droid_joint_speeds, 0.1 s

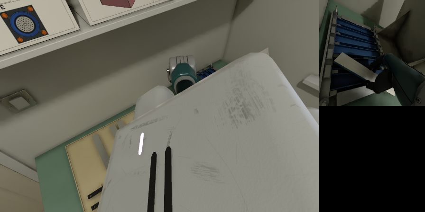R joints 46 87 -138 35 -41 60 -66, -29 -795 883, -1 0 -100, -100 -4 1, 29, tips 15 25 124, 24 69 125, 7 70 125, -10 40 61, -21 40 55. Torso joints 793. Base. Camera 107 1 1649, 8 -65 -76, -100 -4 -7

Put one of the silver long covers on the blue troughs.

[0.00, 0.00, 0.00, 0.00, 0.00, 0.00, 0.00, 0.85, 0.000, 0.000, 0.000, 0.000, 0.000, 0.000, 0.000, 0.000, 0.000, 0.000, 0.010, -0.017, -0.005, 0.008, -0.016, 0.000, 0.000, 0.000, 0.00]
